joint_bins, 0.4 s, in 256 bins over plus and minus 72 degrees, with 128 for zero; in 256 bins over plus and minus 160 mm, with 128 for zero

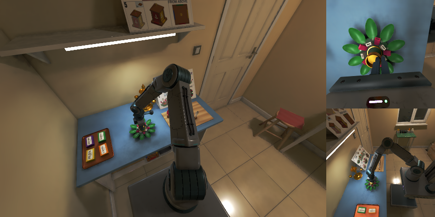R joints 24 55 39 109 -56 38 -37, 541 52 877, 0 0 -100, -100 5 0, 4. Torso joints 615. Base. Camera -3 117 1628, 63 -28 -72, -41 -91 0

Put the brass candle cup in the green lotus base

128 129 128 128 128 128 128 0 128 128 128 128
